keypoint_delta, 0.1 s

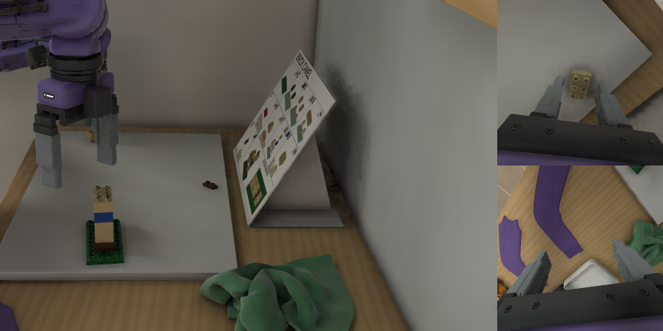R -207 381 942, 0 100 0, 53 0 85, 94. L -351 598 1769, 0 100 0, -53 0 85, 49. Base. Camera 662, 2 37 93, 100 -5 0

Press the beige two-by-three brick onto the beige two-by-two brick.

R500500500 L500520498 B500500500
